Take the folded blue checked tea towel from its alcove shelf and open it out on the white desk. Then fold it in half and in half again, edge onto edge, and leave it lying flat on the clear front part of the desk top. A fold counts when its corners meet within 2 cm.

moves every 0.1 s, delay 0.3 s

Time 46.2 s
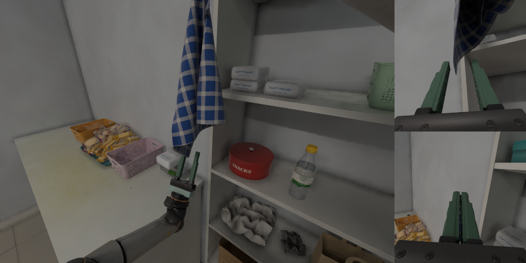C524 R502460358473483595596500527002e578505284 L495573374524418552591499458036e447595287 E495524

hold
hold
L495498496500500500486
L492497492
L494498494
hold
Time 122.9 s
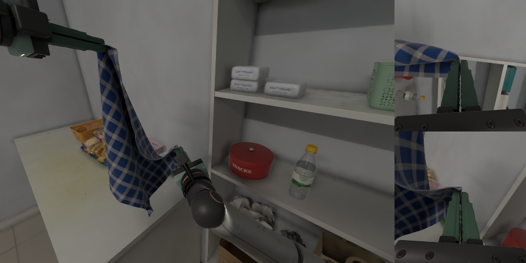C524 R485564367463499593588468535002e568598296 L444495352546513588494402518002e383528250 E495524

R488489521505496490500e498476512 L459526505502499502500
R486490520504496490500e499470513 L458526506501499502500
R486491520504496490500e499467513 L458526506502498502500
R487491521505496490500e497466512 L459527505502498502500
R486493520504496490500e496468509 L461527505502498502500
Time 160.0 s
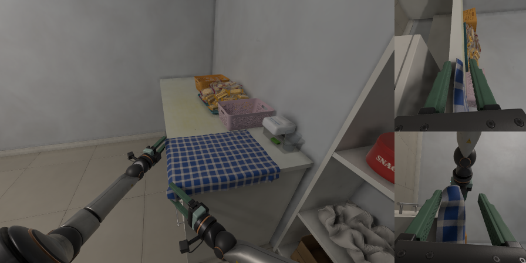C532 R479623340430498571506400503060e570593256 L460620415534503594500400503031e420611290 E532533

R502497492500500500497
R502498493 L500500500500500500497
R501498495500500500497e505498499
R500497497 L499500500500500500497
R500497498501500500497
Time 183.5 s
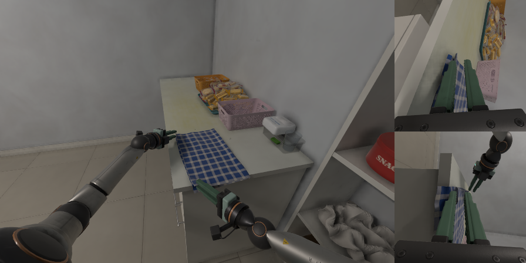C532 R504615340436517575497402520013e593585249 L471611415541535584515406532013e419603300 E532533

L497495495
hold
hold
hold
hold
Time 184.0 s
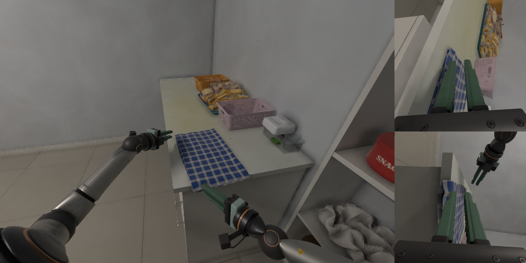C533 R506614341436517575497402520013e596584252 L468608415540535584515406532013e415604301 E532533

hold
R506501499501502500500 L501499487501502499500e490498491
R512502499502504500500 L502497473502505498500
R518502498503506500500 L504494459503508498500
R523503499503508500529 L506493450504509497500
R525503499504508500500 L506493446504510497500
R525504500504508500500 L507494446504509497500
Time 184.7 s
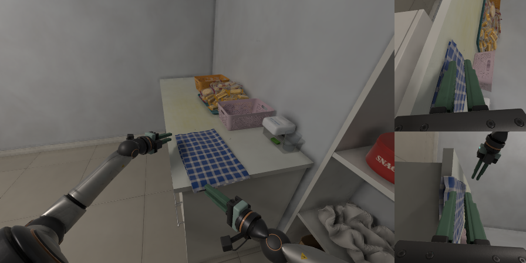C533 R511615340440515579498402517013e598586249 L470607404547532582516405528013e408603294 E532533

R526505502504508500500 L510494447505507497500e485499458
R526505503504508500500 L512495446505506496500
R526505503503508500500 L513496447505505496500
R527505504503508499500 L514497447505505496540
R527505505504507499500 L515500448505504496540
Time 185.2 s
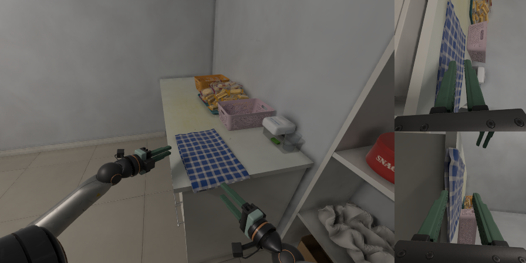C532 R525617336453509588500401510042e602591236 L475603370561523576514403518013e398603266 E532533

R527507506504508499500 L517504448505503495536e502496454
R528507509503509500500 L520509450505502495500e509497454
R527506511503509500500 L522516457505500496500e516501458
R523505513502507500500 L524526471505498496500e521509472
R516503515501505500500 L525535485505498496500
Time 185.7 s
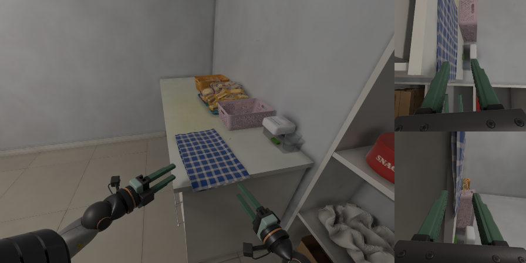C533 R540620344467504594500400504042e602595235 L484605346567511574507401508045e401603244 E532533

R509501514 L519532498503498497500
R504500509 L512523503
R501500504 L506512503501500500500
L502505502500500500500
hold
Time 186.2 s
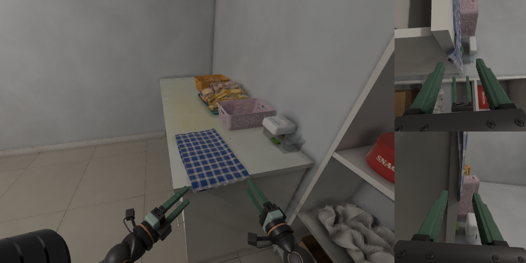C532 R548621346474502597500400502042e600596232 L494620334564501577501400501054e411609233 E532533

hold
R498500505 L504500505
R497500510 L509500510
R497500513 L512500514
R496500514 L512499515
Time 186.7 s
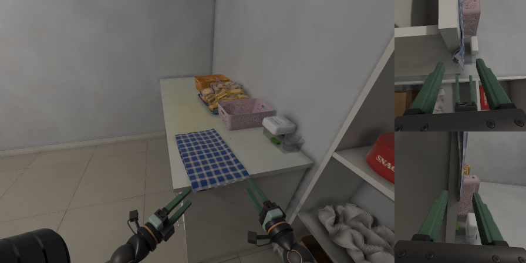C532 R548621347474502597500400502042e600596233 L496621335564501577501400501054e412611234 E532533

R497500513 L511500513
R497501510 L509500511
R498501507 L506500507
R499500505 L504500504
L502500502
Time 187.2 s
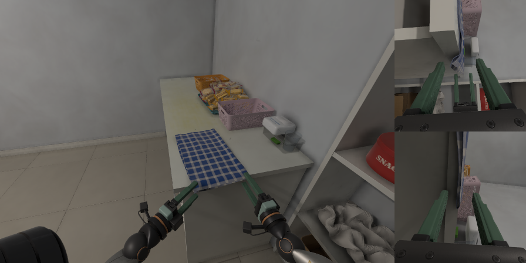C532 R546621354474501597500400502042e595596238 L501621343564501577501400501054e420617239 E532533

hold
hold
R500500500500500500497 L500500500500500500497
hold
R500500500500500500497 L500500500500500500497
hold
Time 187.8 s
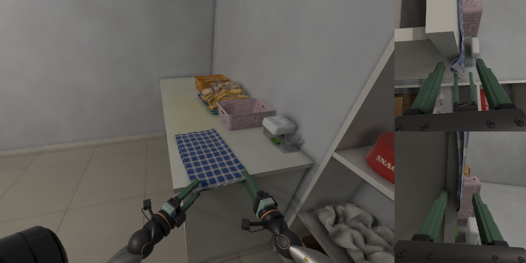C532 R546621355474502597500400502042e594596239 L502621344564501577501400501054e421618240 E532533

R500500500500500500497 L500500500500500500497
hold
R500500500500500500497 L500500500500500500497
hold
R500500500500500500497 L500500500500500500497
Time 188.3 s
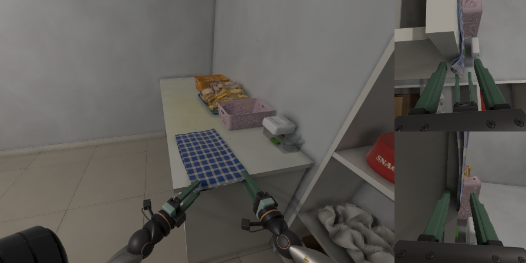C532 R546621355474502597500400502033e594596239 L502621344564501577501400501047e421618240 E532533

hold
R500500500500500500497 L500500500500500500497
hold
R500500500500500500497 L500500500500500500497
hold
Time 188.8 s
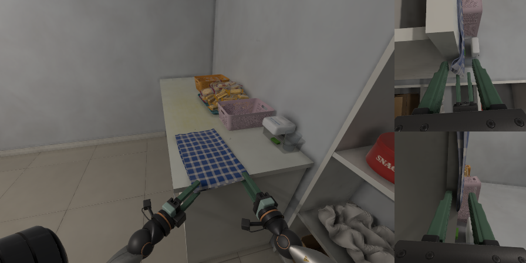C532 R546621355474502597500400502024e594596239 L502621344564501577501400501038e421618240 E532533

R500500500500500500497 L500500500500500500497
hold
R500500500500500500497 L500500500500500500497
hold
R500500500500500500497 L500500500500500500497
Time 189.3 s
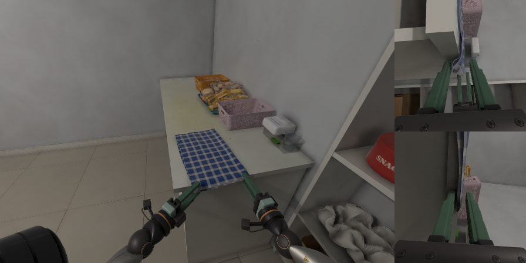C532 R546621355474502597500400502018e594596239 L502621344564501577501400501032e421618240 E532533

hold
R500500500500500500497 L500500500500500500497
hold
R500500500500500500497 L500500500500500500497
hold
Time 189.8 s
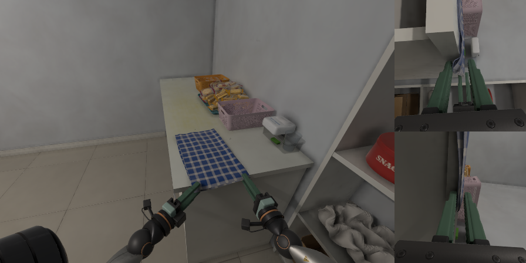C532 R546621355474502597500400502009e594596239 L502621344564501577501400501023e421618240 E532533

R500501500500500500497 L500500500500500500497
hold
L500500500500500500497
R500501499500500500508
L500500500500500500497
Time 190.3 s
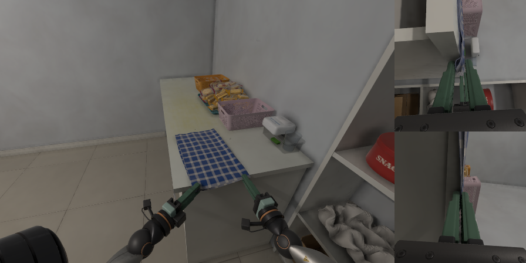C532 R546621355474501597500400501002e594596239 L502621344564501577501400501017e421618240 E532533

R500501500
L500500500500500500497
hold
L500500500500500500497
hold
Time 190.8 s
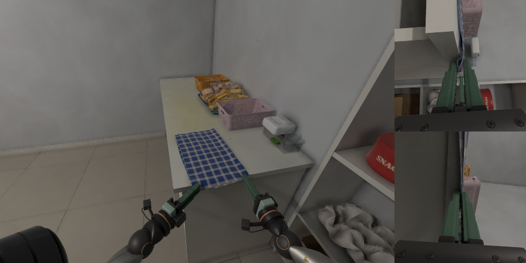C532 R546621355474501597500400501003e594596239 L502621344564501577501400501006e421618240 E532533

hold
hold
hold
L500500500500500500508
hold
hold
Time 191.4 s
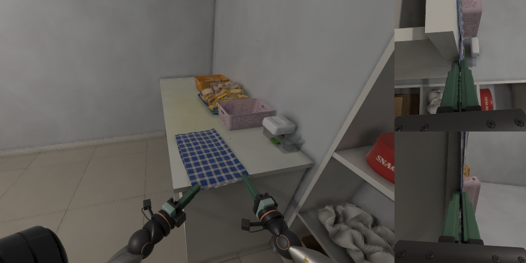C533 R545622360474501597500400501003e594597244 L502621349564501577501400501002e421619245 E532533

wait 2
R499493501499500500500 L500492502498502500500
R499483502498500501500 L500483504495504500500
R499472504497501502500 L499473505492505500500
R499465505497501503500 L498466506489506500500
R497461507496500504500e512464514 L496462508489508500500
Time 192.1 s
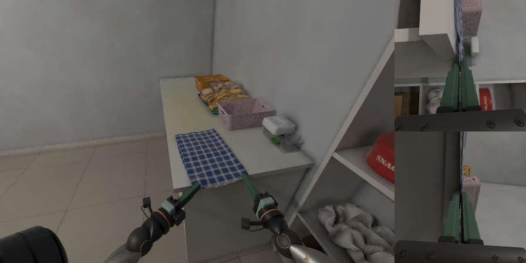C532 R545618355474503597501400503003e595595239 L502617345566504575501400504003e421618241 E532533

R495459509496500504500e510453519 L495459509489509501500
R494457509496500504500e506451519 L495458510489509501500e491498552
R495457509497500505500e503449516 L495457510488508501500e491493557
R496457507497501505500 L495457508488507500500e488485559
R496456505497501505500 L495456505489507501500
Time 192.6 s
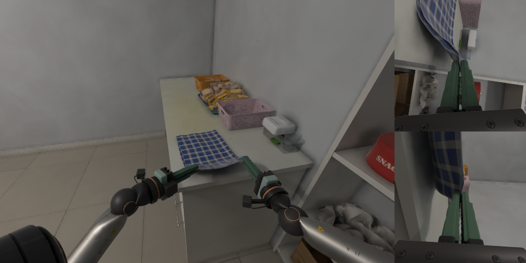C532 R543597359475508596508401510003e601575247 L500596349576519563504403524003e419619259 E532533

R497456501497501505500 L496456502490504501500
R497455499498501506500 L497456501491501502500
R498455497499501506500 L497455499491501502500
R499455495499501505500 L498456497490501501500e489456544
R499455492499501504500e499458492 L499455493491499501500e488450538
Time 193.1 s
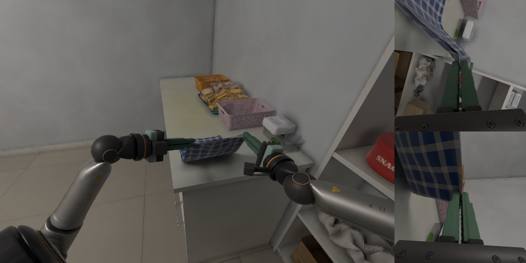C532 R541573361475510596518403515003e601551250 L498572351580532551509410543003e414607290 E532533

R499457488499501503500e498456488 L500456489492498501500
R501460485e499460484 L502459486493497501500
R503462484500500501500 L503461484494496500500
R503467485 L502466485496496500500
R502471486 L502471487496496500500
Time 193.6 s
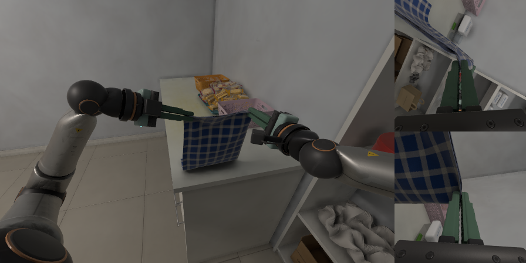C532 R541550355477510597524404516003e601529245 L497549346577542547510418557003e408580310 E532533

R501478489 L502476489497497500500
R501483491 L502481490498498500500
R501489495 L502489494
L501495498
hold
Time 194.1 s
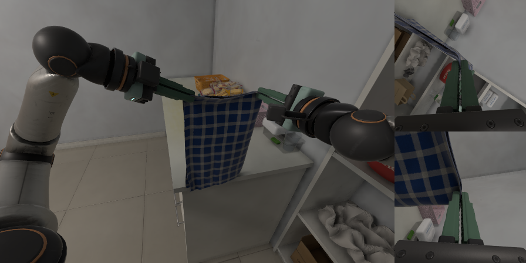C533 R542536353476510597525404516003e601517242 L497535344573546550505423563003e408562320 E532533

L500500500500500500500
hold
hold
hold
hold
